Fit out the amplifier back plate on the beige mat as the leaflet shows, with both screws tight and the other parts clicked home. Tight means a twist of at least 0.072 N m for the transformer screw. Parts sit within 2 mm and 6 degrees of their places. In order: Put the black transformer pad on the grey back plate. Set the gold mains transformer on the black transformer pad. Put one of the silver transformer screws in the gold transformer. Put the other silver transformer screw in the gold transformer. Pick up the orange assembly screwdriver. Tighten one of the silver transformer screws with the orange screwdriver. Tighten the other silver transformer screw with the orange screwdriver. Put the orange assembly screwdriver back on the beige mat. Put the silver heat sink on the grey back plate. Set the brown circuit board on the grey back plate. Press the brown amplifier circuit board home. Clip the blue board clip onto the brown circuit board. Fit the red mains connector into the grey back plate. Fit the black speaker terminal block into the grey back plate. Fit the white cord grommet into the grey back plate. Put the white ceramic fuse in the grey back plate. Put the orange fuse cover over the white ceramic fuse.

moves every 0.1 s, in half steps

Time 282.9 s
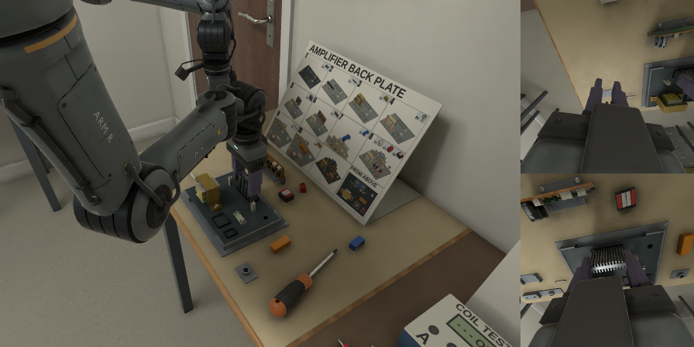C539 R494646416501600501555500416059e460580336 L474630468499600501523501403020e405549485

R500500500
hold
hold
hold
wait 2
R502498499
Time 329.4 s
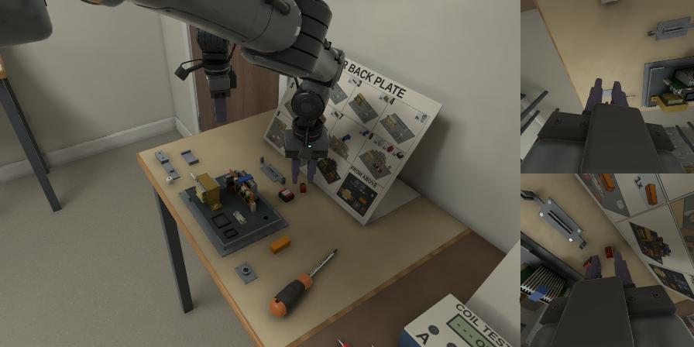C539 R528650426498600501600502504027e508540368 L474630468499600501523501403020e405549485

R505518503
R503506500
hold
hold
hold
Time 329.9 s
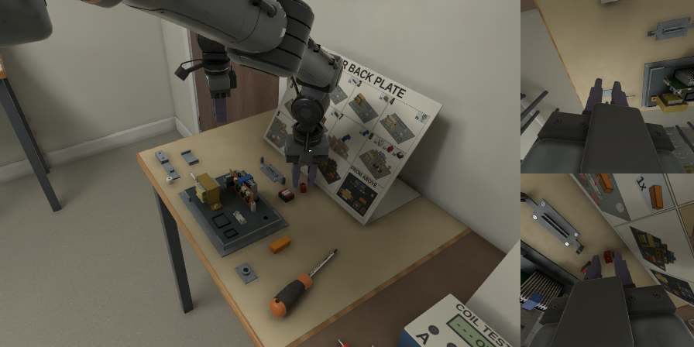C539 R529652426499600501600501504027e504541371 L474630468499600501523501403020e405549485

R500504500
R502508499
R500510500
R500508500
R500506500
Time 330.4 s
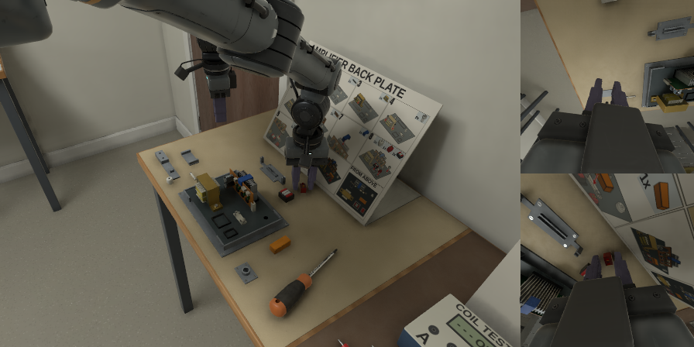C539 R529654426499600501600501504027e501542373 L474630468499600501523501403020e405549485

R500506500
hold
hold
hold
R503500497500500500492
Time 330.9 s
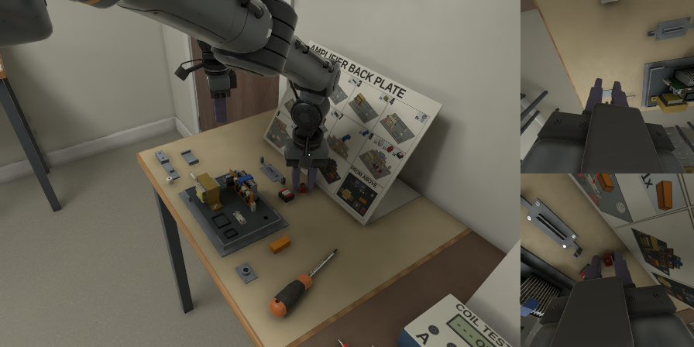C539 R529655426499600501600501504027e499542374 L474630468499600501523501403020e405549485

R505500496
hold
hold
hold
R498500501500500500492
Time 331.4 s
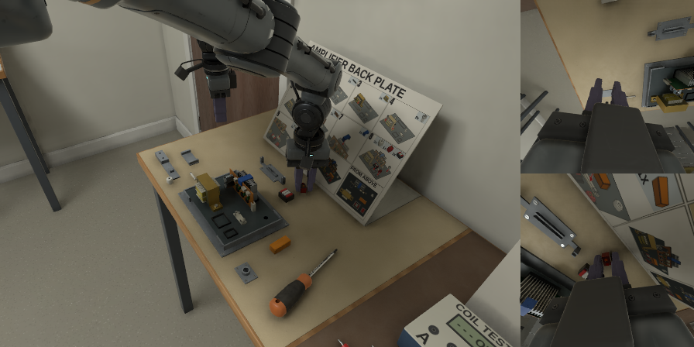C539 R530655426499600501600501504014e500542373 L474630468499600501523501403020e405549485

hold
R500502500500500500494
hold
hold
hold
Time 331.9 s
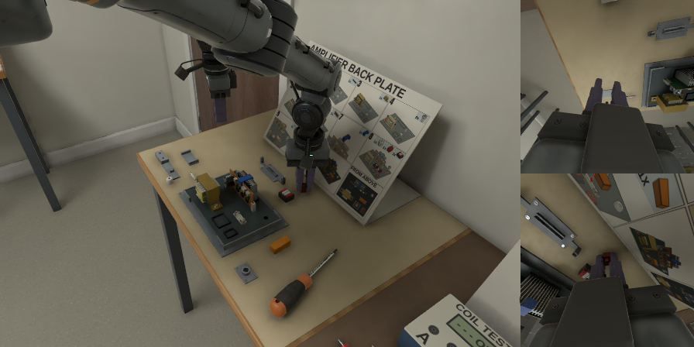C539 R529655426499600501600501504013e499542374 L474630468499600501523501403020e405549485

R499488496
R498470491
R498454486e573476444
R491448481500502500500e566472445
R482462470500514500500
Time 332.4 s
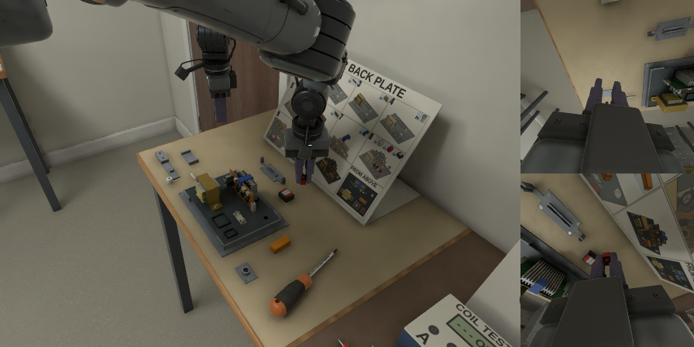C539 R528645422500600502600500502013e515538362 L474630468499600501523501403020e405549485

R476478460500526503500
R472490456500530503500
R472496456500530500500
R469500455500530500500
R466498455500530500500
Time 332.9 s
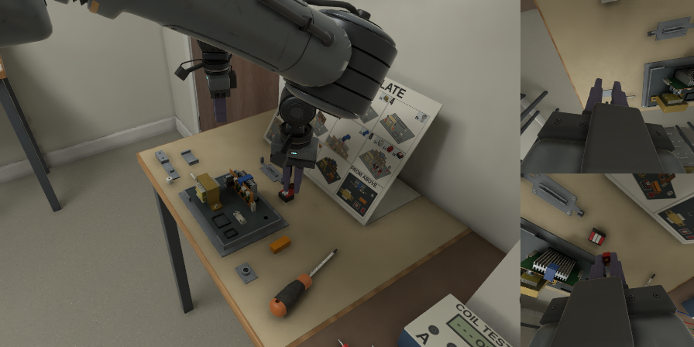C539 R520643409500600502596501473013e522541345 L474630468499600501523501403020e405549485

R466498455500532500500
R469496455498532501500
R468498454498530501500e507508457
R466498455500530500500
R463498455500530500500
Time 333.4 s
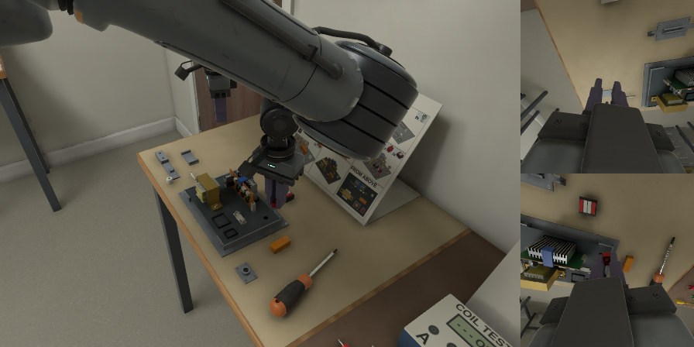C539 R511642398500600502586501448013e524544332 L474630468499600501523501403020e405549485

R457500458500530500500
R448502465498530501500
R441502475498528501500
R440500481500526500500
R442500482500526500500
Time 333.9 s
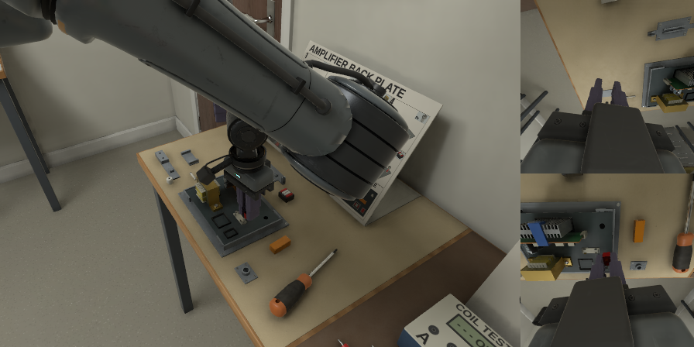C539 R494642388501600502566501425013e521550325 L474630468499600501523501403020e405549485

R443504478500526500500
R447510480500524500500e485518492
R468522485500516500500e490512495
R490528495e492510497
R502518499
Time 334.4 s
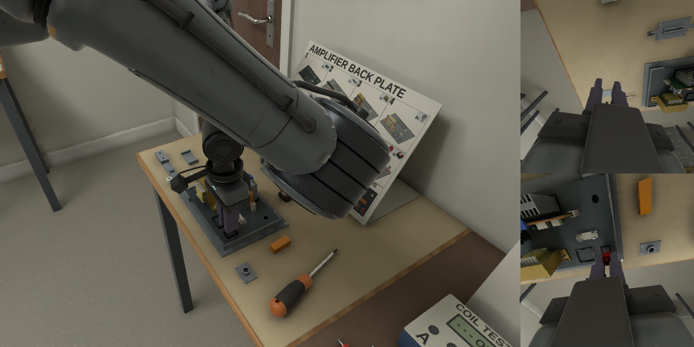C539 R485646384501600501554500416013e518555323 L474630468499600501523501403020e405549485

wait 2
R500500500
hold
R500504500
R501506502
R501508502
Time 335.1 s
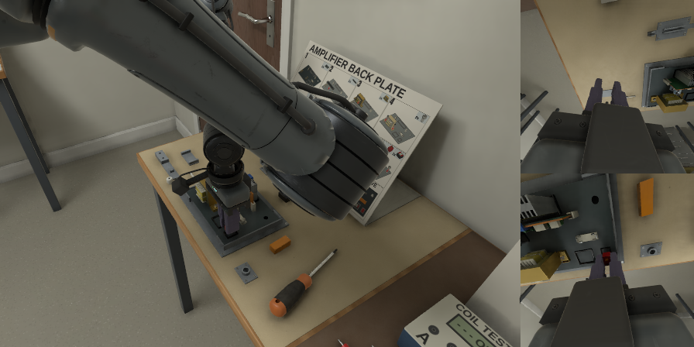C539 R486648384501600501554501416013e517555323 L474630468499600501523501403020e405549485

R501508502
R500506500
hold
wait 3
R498502501
hold
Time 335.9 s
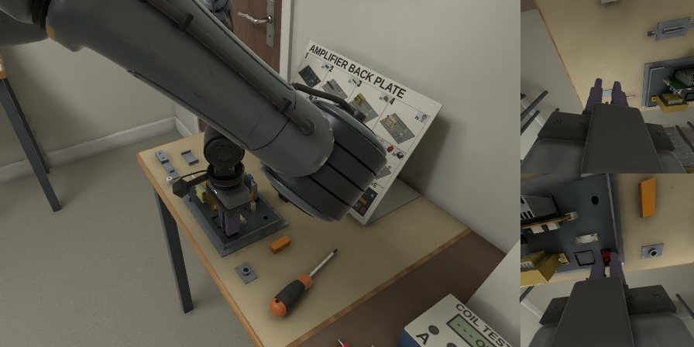C539 R486649385501600501554501416013e517555323 L474630468499600501523501403020e405549485

R498502501
R500504503
R501504502
hold
R503502500
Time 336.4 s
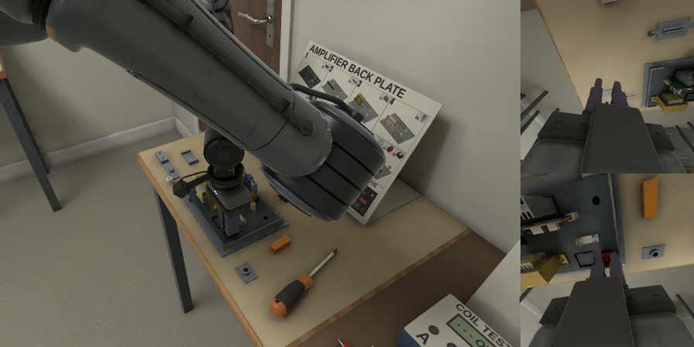C539 R486649385501600501554501416013e517556323 L474630468499600501523501403020e405549485

R501502502
hold
R498502501
hold
R500502500
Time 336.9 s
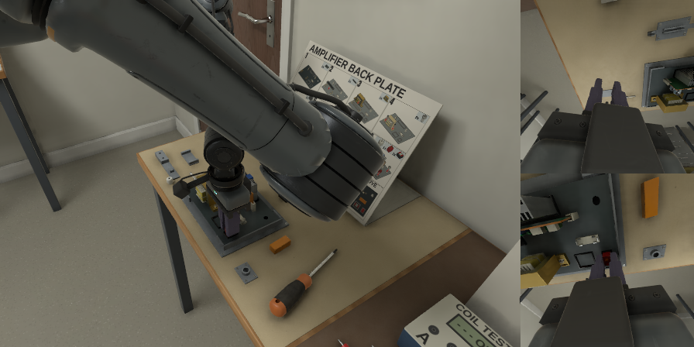C539 R486650385501600501554501416013e516556323 L474630468499600501523501403020e405549485

R500504500
hold
R500504500
hold
R502502499
hold
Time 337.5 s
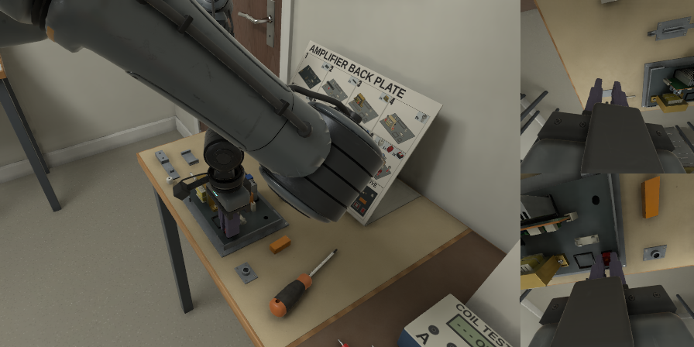C539 R486651385501600501554501416013e516556323 L474630468499600501523501403020e405549485

hold
R500502500
hold
R500502500
R500504500
hold
R500500500
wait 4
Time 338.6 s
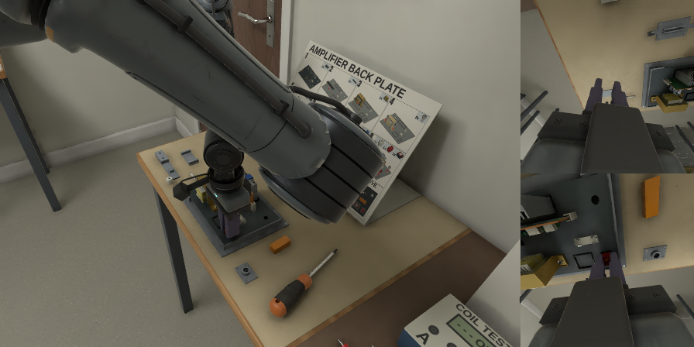C539 R486651385501600502554501416013e516556323 L474630468499600501523501403020e405549485

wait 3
R501502502
hold
R500504500
hold
R500506500
R501508502
hold
hold
R501510502
R501512502
R501514502
R498500501
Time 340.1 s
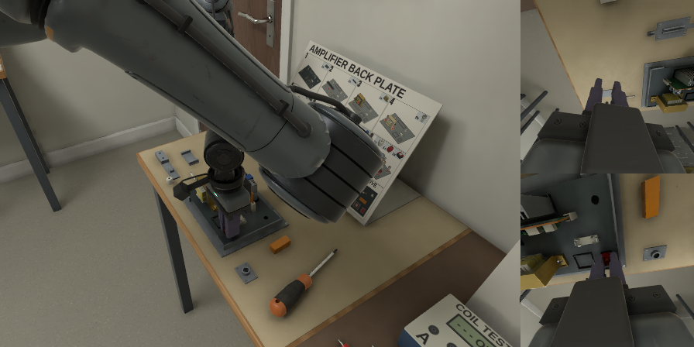C539 R486651385501600501554501416013e516556323 L474630468499600501523501403020e405549485

R501500502500500500500
hold
R501500502
hold
hold
R501498502
hold
R501496502
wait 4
R500500500
hold
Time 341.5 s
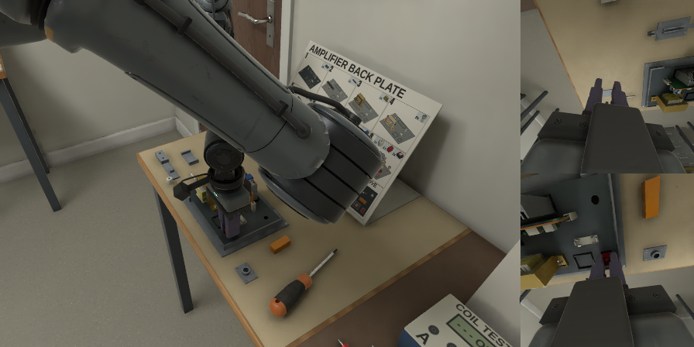C539 R486651385501600501554501416013e516556323 L474630468499600501523501403020e405549485

hold
hold
R500500500
hold
hold
hold
R500500500500500500514
R500498500500500500508
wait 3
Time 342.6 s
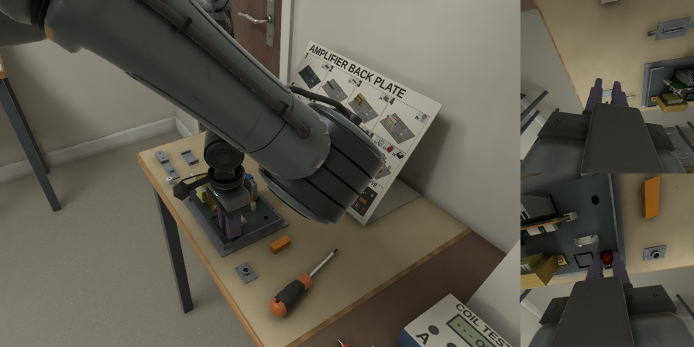C539 R486651385501600501555501416021e516556323 L474630468499600501523501403020e405549485

hold
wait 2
R503482500
R504464502500500500513
R514452509
R524448519500500500521
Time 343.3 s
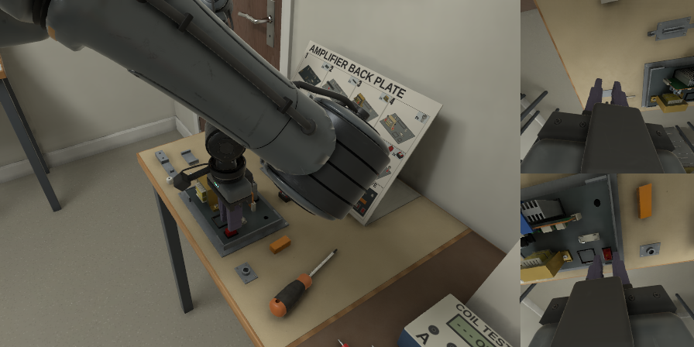C539 R487644386501600502554501416021e518554323 L474630468499600501523501403020e405549485

R536454532e522470528
R543466540e527460543
R546480550498498501500e520464547
R549490556498494501500
R549496556500494500500
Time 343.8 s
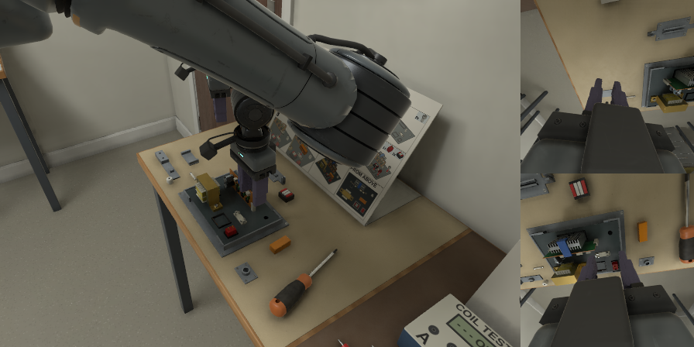C539 R499636398500600501556501417042e523546334 L474630468499600501523501403020e405549485

R547500554502494499500
R546504553500494500500
R545510554500496500500
R541518549
R535528543502498499500
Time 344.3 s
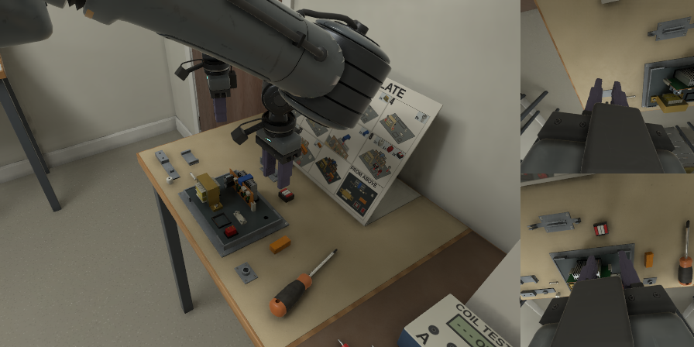C539 R512638412500600501559501420042e520543346 L474630468499600501523501403020e405549485

R532542536
R528552532
R515550517
R503540503
R499522496
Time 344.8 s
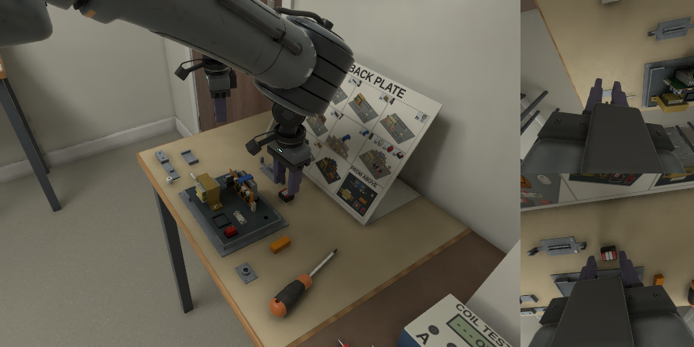C539 R517650419501600502560501420042e513546355 L474630468499600501523501403020e405549485

R502506499
hold
R500500500
hold
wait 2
R500504500
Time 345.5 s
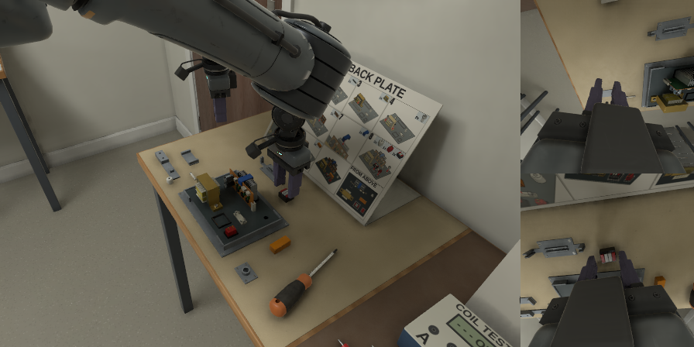C539 R517651419501600502560501420042e513546355 L474630468499600501523501403020e405549485

R502508499
R500510497
R502510499
R500508500
R500508500
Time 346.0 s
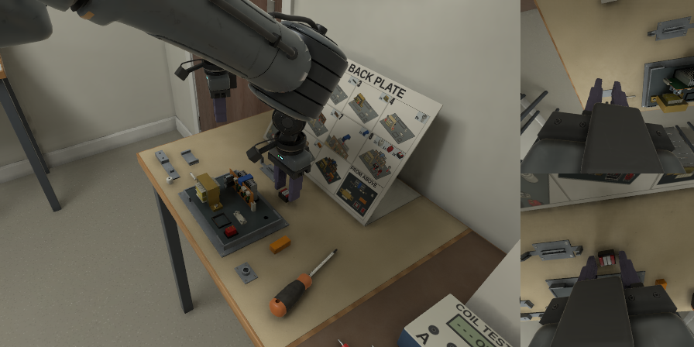C539 R518653418501600502560501420042e512547356 L474630468499600501523501403020e405549485

R499508498
R499506498
R500504500
hold
hold
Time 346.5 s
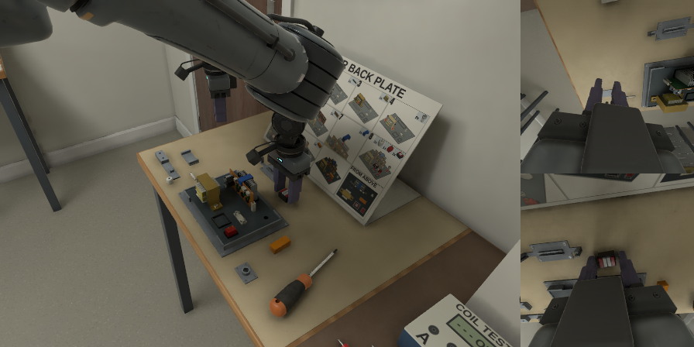C539 R517655418501600502560501420042e512548356 L474630468499600501523501403020e405549485

R500502500500500500494
R503504500500500500460
R501502502500500500460
R500500500500500500460
hold
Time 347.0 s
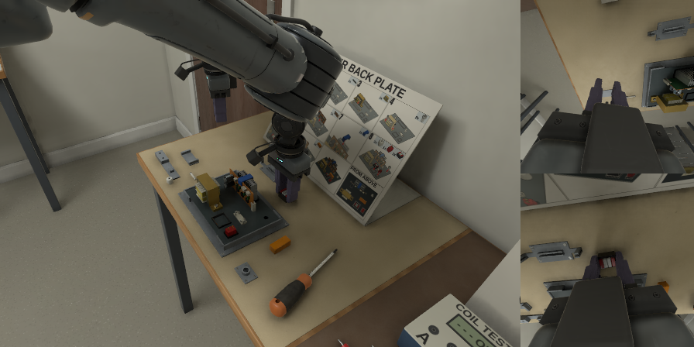C539 R518655418501600502560501420029e511548356 L474630468499600501523501403020e405549485

R502500499500500500469
hold
hold
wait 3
R500486503
R500468503
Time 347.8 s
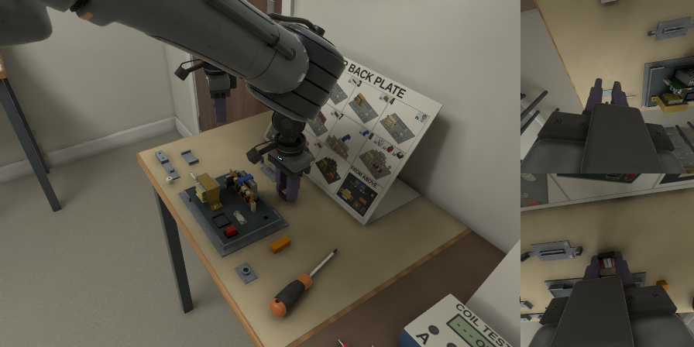C539 R518653418501600502560501420029e512548356 L474630468499600501523501403020e405549485

R497452500
R492442494
R485442486
R477446480
R467454478
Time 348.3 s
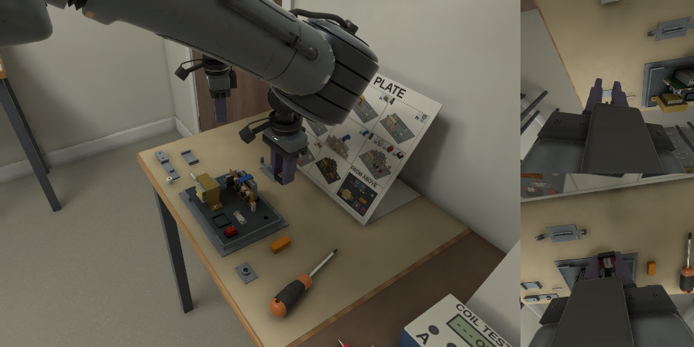C539 R514638415501600502560501420029e519544348 L474630468499600501523501403020e405549485

R462462475
R454476471498502501500e513494481
R450488467498504501500e514488485
R448494468498504501500e508496485
R448498468500504500500e507498486
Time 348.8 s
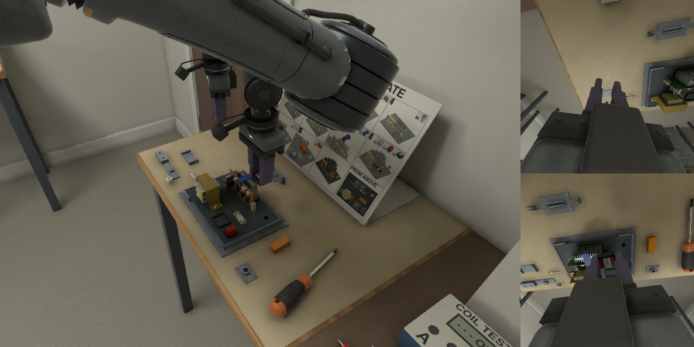C539 R500633407501600502558501418029e522543342 L474630468499600501523501403020e405549485

R447500467500504500500e508494491
R450500464500504500500e504500489
R448502465498504501500e497512487
R445508468498504501500e491518489
R451520471e488520492
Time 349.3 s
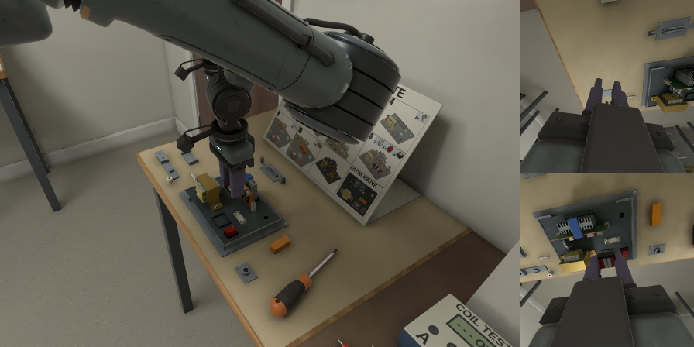C539 R487633398501600501555501416029e522544339 L474630468499600501523501403020e405549485

R459534475
R469546482
R479552492e478532490
R489546496e481528490
R496536498
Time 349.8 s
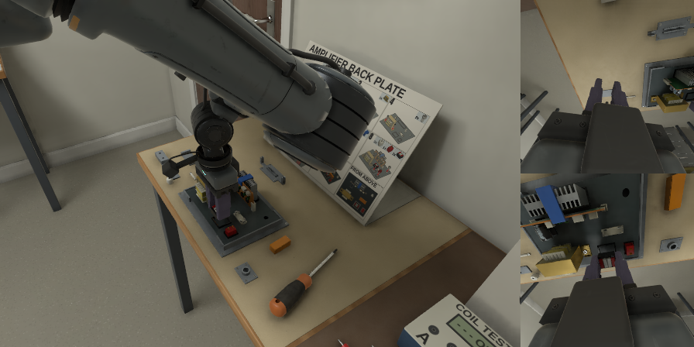C539 R479646394501600501555500416029e517552337 L474630468499600501523501403020e405549485

R502520499
hold
hold
hold
hold
R501502502
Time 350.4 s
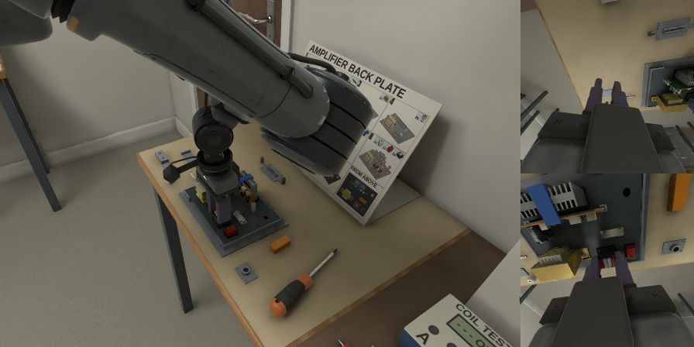C539 R480648394501600501555501416029e516553337 L474630468499600501523501403020e405549485

R503504503
R501506502
R502506499
hold
R500502500
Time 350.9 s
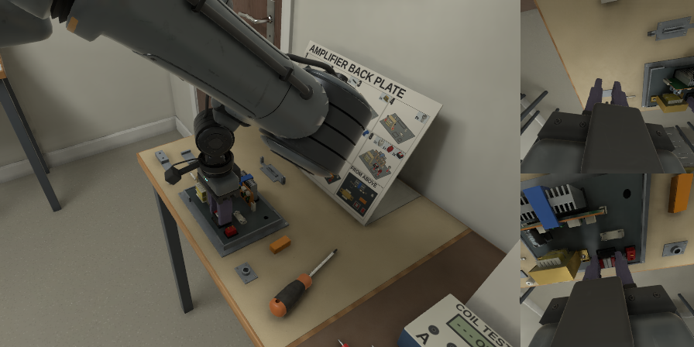C539 R480649394501600501555501416029e516553337 L474630468499600501523501403020e405549485

R500502500
R500502500
R500504500
hold
R500502500
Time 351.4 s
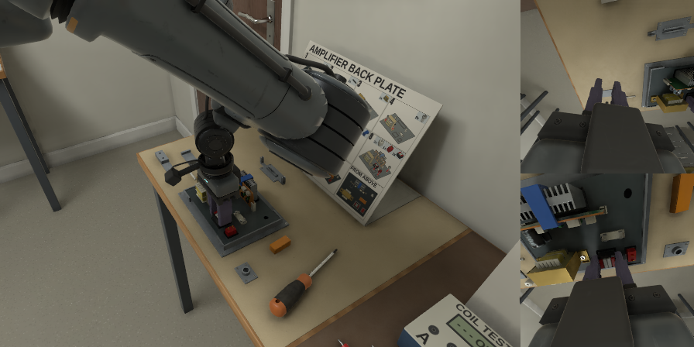C539 R480650394501600501555501416029e516553337 L474630468499600501523501403020e405549485

hold
R502502499
hold
R500502500
hold
R500502500
R500504500
hold
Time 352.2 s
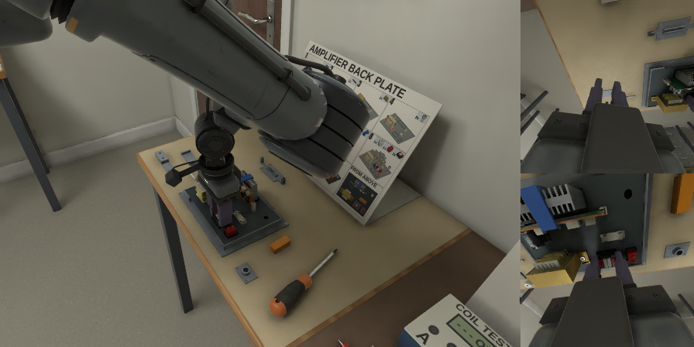C539 R480651394501600501555501416029e516554337 L474630468499600501523501403020e405549485

hold
R500502500
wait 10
R500502500
hold
hold
R500504500
hold
hold
R499506498
hold
